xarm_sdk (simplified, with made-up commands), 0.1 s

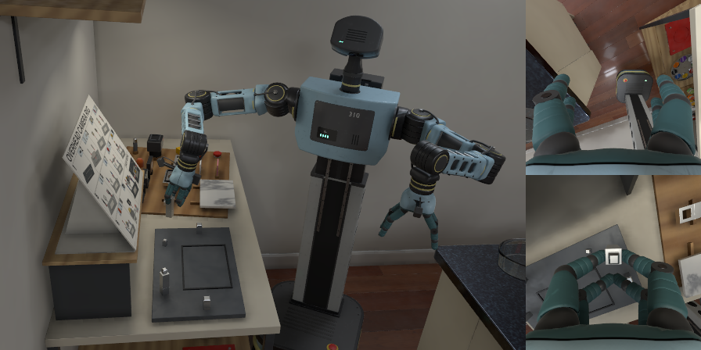R 433 -441 150, 1 -25 -97, -100 -8 1, 13, tips 19 -14 130, 19 15 130, -19 5 127, -19 -5 127. L 517 265 284, 0 0 -100, 0 -100 0, 112, tips 19 66 131, 19 -66 131, -19 -66 131, -19 66 131. Base. Camera 1672 181 978, -86 -24 -46, -31 95 9
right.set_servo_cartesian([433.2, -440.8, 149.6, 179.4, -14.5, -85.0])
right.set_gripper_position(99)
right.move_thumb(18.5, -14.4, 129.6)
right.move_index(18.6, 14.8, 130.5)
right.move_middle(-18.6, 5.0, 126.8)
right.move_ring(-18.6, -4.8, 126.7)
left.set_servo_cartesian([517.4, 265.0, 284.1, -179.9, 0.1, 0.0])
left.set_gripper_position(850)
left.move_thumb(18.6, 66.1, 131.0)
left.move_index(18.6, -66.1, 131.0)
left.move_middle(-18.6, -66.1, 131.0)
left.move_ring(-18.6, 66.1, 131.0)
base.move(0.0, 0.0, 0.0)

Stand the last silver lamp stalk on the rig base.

right.set_servo_cartesian([464.7, -427.9, 137.8, 179.6, -14.9, -86.8])
right.set_gripper_position(1)
right.move_thumb(18.5, 8.9, 117.8)
right.move_index(18.6, -21.0, 107.6)
right.move_middle(-18.6, -19.7, 109.8)
right.move_ring(-18.6, 19.8, 109.7)
left.set_servo_cartesian([517.1, 265.1, 284.1, -180.0, 0.1, 0.0])
